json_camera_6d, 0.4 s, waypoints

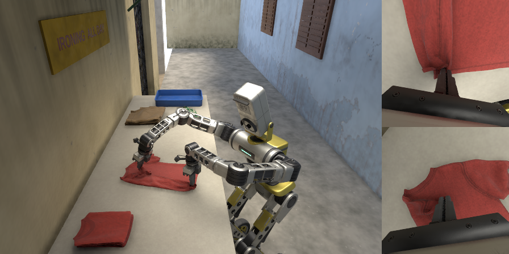R -296 226 1500, -29 75 59, 55 -38 75, 3. L 8 297 1392, 1 89 45, 53 -38 76, 2. Base. Camera 923, -1 -89 -45
{"right": {"position": [-0.296, 0.226, 1.500], "rotation": [-0.783, -0.545, 0.299, 0.548, -0.377, 0.747], "gripper": 0.003}, "left": {"position": [0.008, 0.297, 1.392], "rotation": [-0.848, -0.230, 0.477, 0.529, -0.384, 0.757], "gripper": 0.002}, "base": [0.000, 0.000, 0.000]}

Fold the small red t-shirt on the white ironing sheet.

{"right": {"position": [-0.294, 0.231, 1.511], "rotation": [-0.771, -0.546, 0.328, 0.575, -0.373, 0.728], "gripper": 0.005}, "left": {"position": [0.008, 0.298, 1.392], "rotation": [-0.848, -0.230, 0.478, 0.530, -0.384, 0.756], "gripper": 0.000}, "base": [0.000, 0.000, 0.000]}
